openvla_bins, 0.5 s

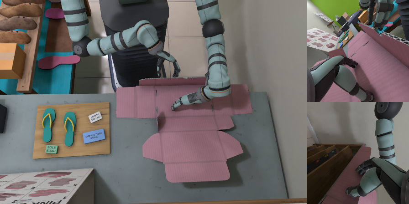R 58 -115 1018, -4 87 49, 100 4 2, 49, tips 13 8 105, 18 70 106, 2 71 106. L 134 12 1030, -6 35 94, 97 -21 14, 81, tips 14 7 103, 18 -89 104, 3 -90 105. Base. Camera 981, 4 -34 -94

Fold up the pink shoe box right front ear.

91 107 146 150 195 166 155 128 128 128 128 128 128 129 127 127 128 128 128 128 128 128 255 128 128 128 128 128 128 128 128 128 128 128 128
